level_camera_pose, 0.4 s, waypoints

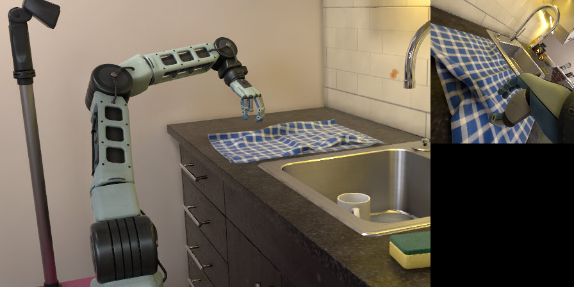R 92 346 1771, 2 100 -1, 67 -2 -74, 39, tips 13 14 105, 20 65 106, 6 66 106, -8 34 55, -18 33 50. Camera 1328, -1 23 97, 100 6 0
R523587693502600499567498426039t500500500i500500500m500500500r500500500l500500500

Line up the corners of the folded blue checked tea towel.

R533588692500600500560500420044t500497500i500502500m500502500l501500500
